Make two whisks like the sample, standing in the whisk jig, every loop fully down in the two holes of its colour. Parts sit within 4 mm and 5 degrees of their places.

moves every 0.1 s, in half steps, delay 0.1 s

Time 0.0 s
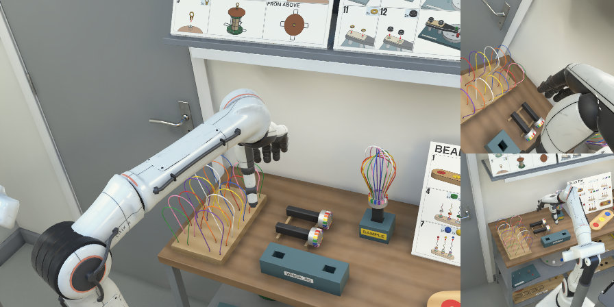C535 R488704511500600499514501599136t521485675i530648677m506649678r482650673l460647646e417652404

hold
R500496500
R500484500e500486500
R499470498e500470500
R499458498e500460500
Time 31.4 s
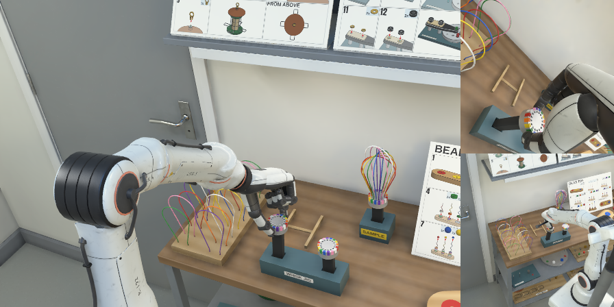C535 R496738508523596485555500584027t521533677i522599678m509564589r485561579l469560572e437619405

R494506501
R496508500
R496508500
R496508500
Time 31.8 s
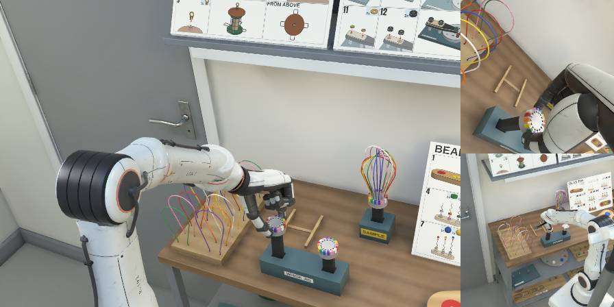C535 R495740508523596485555500583027t521533677i522599678m509564589r485561579l469560572e437619406

R497508499
R499508498
R499508498
R500508500
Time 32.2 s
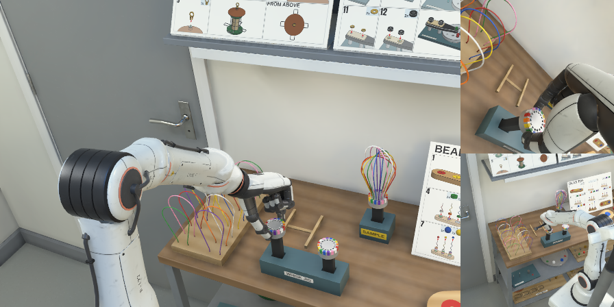C535 R494742509523596485555500583027t521533677i522599678m509564589r485561579l469560572e438619407

R500508500
R499508498
R499508498
R500508500
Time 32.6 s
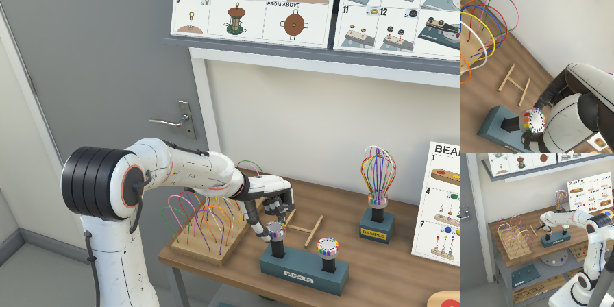C535 R494745509523596485555500583027t521533677i522599678m509564589r485561579l469560572e438620409

R500508500
R501508497
R501508497
R499508498
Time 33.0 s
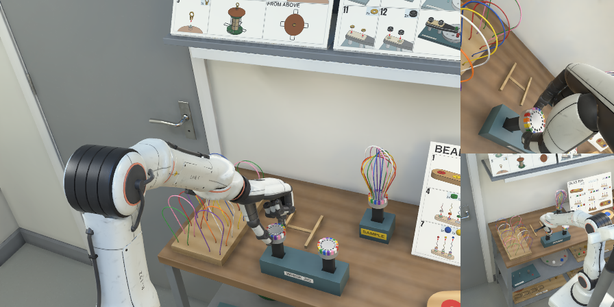C535 R494747509523596485555500583027t521533677i522599678m509564589r485561579l469560572e439620410

R499508498
hold
hold
R500498500
hold
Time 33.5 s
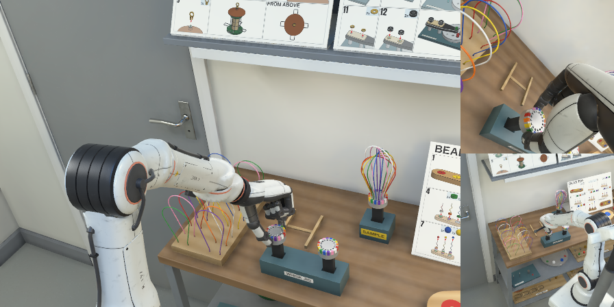C535 R494748509523596485555500583027t521533677i522599678m509564589r485561579l469560572e439620411

hold
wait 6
Rt501507499i500494499r501500500l499500500
Rt500501500i500499500
Rt500499500i500501500
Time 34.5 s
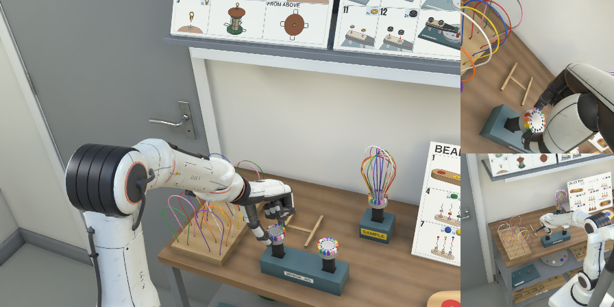C535 R494748509523596485555500583028t521533677i521599678m509564589r486561579l468560572e439620411

Rt500498500i500501500
Rt500498500i500502500
Rt500498500i500503500r499500500l501500500
Rt500495500i500505500m500499505r499497503l502498503
Rt500496500m500499508r500495505l501499505
Rt500498500m500500508r500500507l501498505
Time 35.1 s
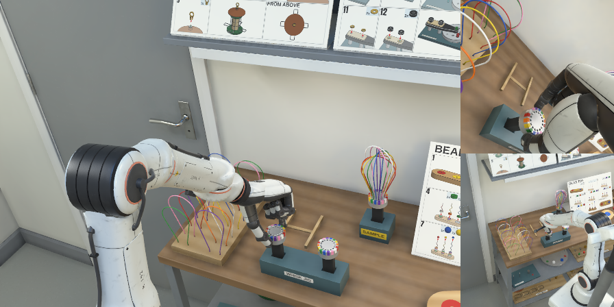C535 R494748509523596485555500583034t521529677i521603678m509564590r486560580l468559573e439620411

Rm500500508r500499505l502496505
R499490498m500499507l501497505
R501472497m500500503r500500503l501498504
R501448497m500500502r500500503
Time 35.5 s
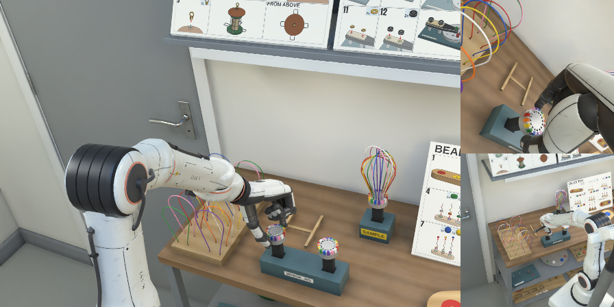C535 R494747509523596485555500583036t521527677i521606678m509563602r486557588l470555580e439620411

R501422497m500500502r500500503l501500503
R494414513502500503500t500506500i500494500m500499503r500499504l500501503
R481430545505500508500t500512500i500488500
R470452577507500512500t500513500i500487500r500500502
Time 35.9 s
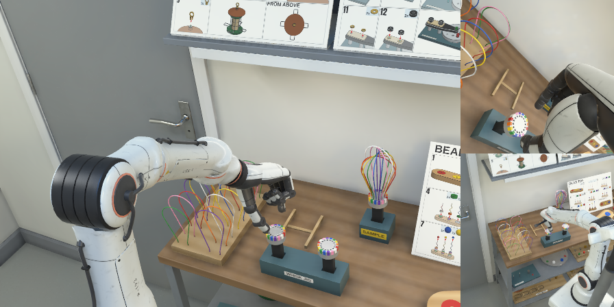C535 R494733510522596486555499583034t521528677i521605678m509562605r486557592l470555584e436619403

R464476598507500515500t500512500i500487500
R461490607510500515500t500511500i501488500
R458496611511498514500t500504500i500493500
R460498605512498516500t500504500i500496500
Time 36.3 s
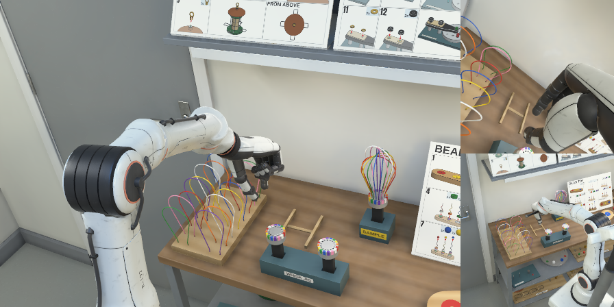C535 R486726530513599491555500583010t521544677i522588679m509562605r486557594l470555585e438620413

R465500595512500516500t500502499i500496499
R468500586511500514500t500507498i501493498m500500497r500500497l501500497
R474504568508498509500t500502500i500500499m499500500r499500500l501500500
R480508550508500505500i500503501m500500501r500500501
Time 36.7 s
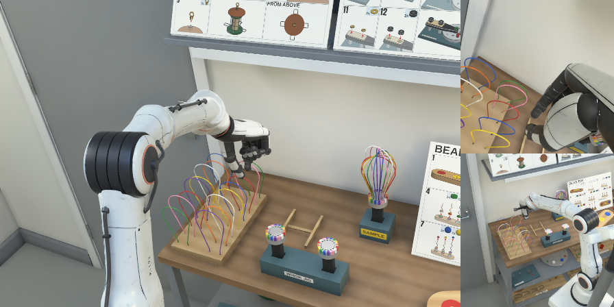C535 R477727552502600497555501584001t521549676i523581678m509562605r486557593l470556584e441625428

R484514538507500503500i499504501l500500501
R490512525
R496506512
hold
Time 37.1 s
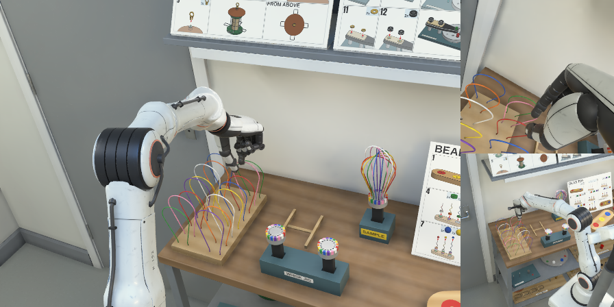C535 R473730561500600499554501584002t521549677i522583678m509562606r486557594l470555585e441628435

hold
hold
hold
hold
hold
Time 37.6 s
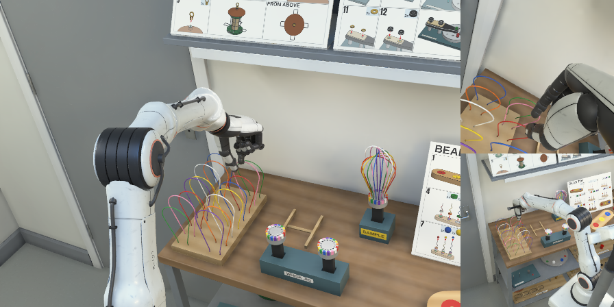C535 R473730562500600500554500584002t521549677i522583678m509562606r486557594l470555585e441628435

R502500496
hold
R502498496
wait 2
R500512500
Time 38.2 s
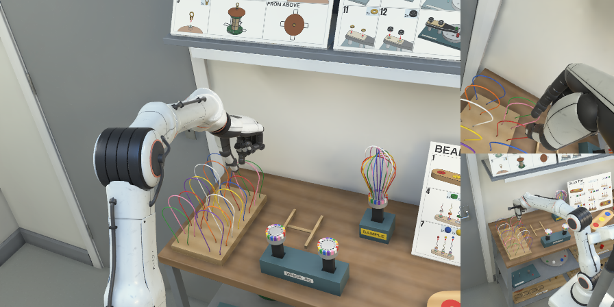C535 R473730562500600500554500584002t521549677i522583678m509562606r486557594l470555585e441628435

R498524501
R497530499
R499526498
R500526496
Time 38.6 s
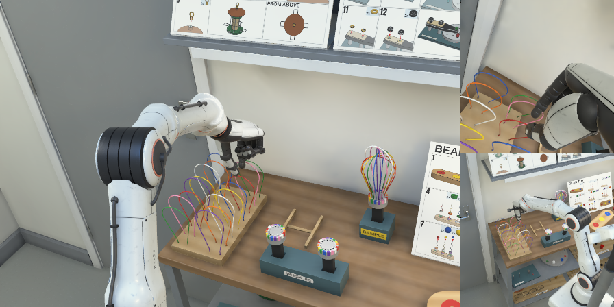C535 R473734562500600500554500584002t521549677i522583678m509562606r486557594l470555585e442629437

R499524494
R499520494
R500514496
R499508498
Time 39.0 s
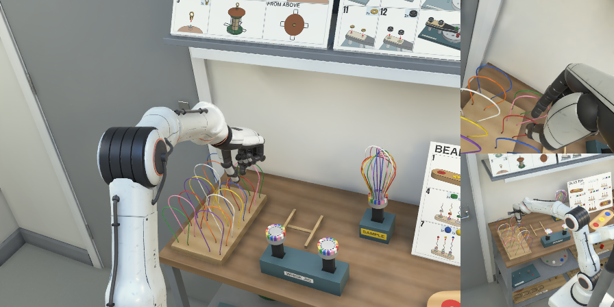C535 R473740562500600500554500584002t521549677i522583678m509562606r486557594l470555585e442630439

hold
hold
hold
Rt500506500i500496500
hold
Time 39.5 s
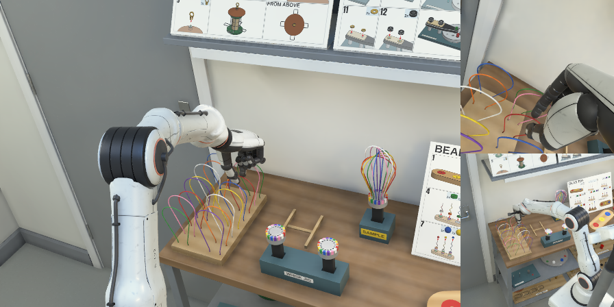C535 R472741562500600500554500584002t521549677i522583678m509562606r486557594l470555585e442630439

Rt500506500i501495500
Rt500505500i501495500
Rt500505500i501495500
Rt500501500i500497500
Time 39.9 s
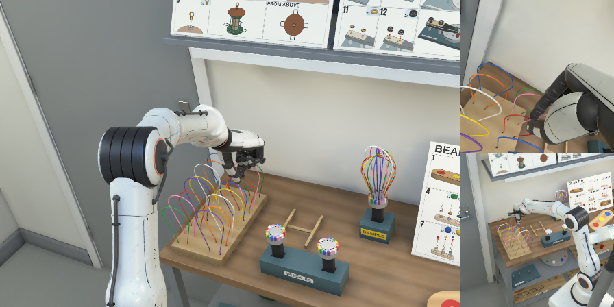C535 R472741562500600500554500584000t521556677i523578679m509562606r486557594l470555585e442630439

Rt500502499i500498499m500500498r500500498l500500499
Rm500500496r500501497l500500497
Rt501506499i501496499m500500496r500501496
Rm500500497l501501497
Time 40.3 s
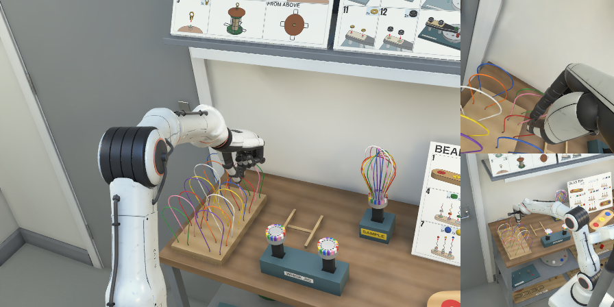C535 R472741562500600500554500584000t521556677i523577678m509562603r486558591l469556583e442630439

hold
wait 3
R500498496
R499498494
R499498494
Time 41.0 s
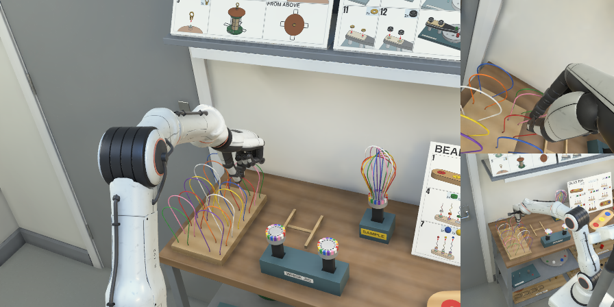C535 R472741561500600500554500584000t521558677i523578679m509562601r486558589l470556580e442630439

R500496496
R500492496
R501486497
R501478497
